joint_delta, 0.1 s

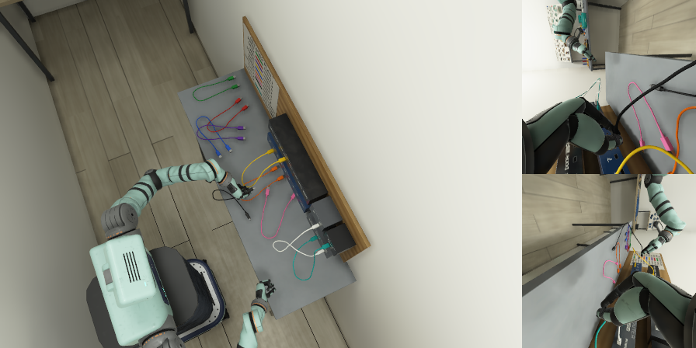R joints 20 56 -25 128 62 -58 -30, 457 -186 951, 71 -8 -70, 10 99 0, 0, tips 13 32 105, 14 47 105, 5 36 62. L joints 29 40 -7 111 89 -80 -51, 529 205 1003, 71 -2 -70, 2 100 0, 1, tips 14 -29 104, 13 -48 106, 6 -38 53. Torso joints 281. Base. Camera 332 -266 2576, 17 31 -94, 90 -43 2

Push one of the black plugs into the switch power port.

R501500501501500499501500t500500500i500500500m499500500 L442487515491492529431499t501487495i502513495m500500500 B500500500
